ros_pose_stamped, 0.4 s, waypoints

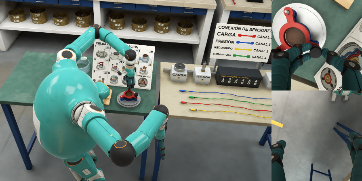R 297 -383 162, 0 0 -100, 0 100 0, 126, tips 0 -75 146, 12 74 147, -12 74 147. L 398 170 87, -2 -1 -100, 6 100 -1, 19, tips 0 18 146, 12 -18 147, -12 -18 146. Base. Camera -185 -1083 1260, 34 67 -66, 91 -42 4
right_pose: {position: {x: 0.2968, y: -0.3829, z: 0.1617}, orientation: {x: 0.001, y: -1.000, z: -0.001, w: 0.002}}
right_gripper: {position: 0.1261}
right_thumb: {thumb_x: 0.0000, thumb_y: -0.0749, thumb_z: 0.1456}
right_index: {index_x: 0.0115, index_y: 0.0737, index_z: 0.1467}
right_middle: {middle_x: -0.0115, middle_y: 0.0737, middle_z: 0.1467}
left_pose: {position: {x: 0.3978, y: 0.1697, z: 0.0872}, orientation: {x: -0.030, y: -0.999, z: 0.007, w: 0.009}}
left_gripper: {position: 0.0189}
left_thumb: {thumb_x: 0.0000, thumb_y: 0.0177, thumb_z: 0.1461}
left_index: {index_x: 0.0115, index_y: -0.0183, index_z: 0.1470}
left_middle: {middle_x: -0.0115, middle_y: -0.0183, middle_z: 0.1463}
base: {forward: 0.0000, left: 0.0000, turn_left: 0.000}

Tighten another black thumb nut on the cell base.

right_index: {index_x: 0.0115, index_y: 0.0736, index_z: 0.1468}
right_middle: {middle_x: -0.0115, middle_y: 0.0736, middle_z: 0.1468}
left_pose: {position: {x: 0.3978, y: 0.1693, z: 0.0873}, orientation: {x: -0.043, y: -0.999, z: 0.007, w: 0.009}}
left_gripper: {position: 0.0025}
left_thumb: {thumb_x: 0.0000, thumb_y: 0.0095, thumb_z: 0.1428}
left_index: {index_x: 0.0115, index_y: -0.0123, index_z: 0.1452}
left_middle: {middle_x: -0.0115, middle_y: -0.0149, middle_z: 0.1452}
base: {forward: -0.0001, left: -0.0001, turn_left: 0.000}
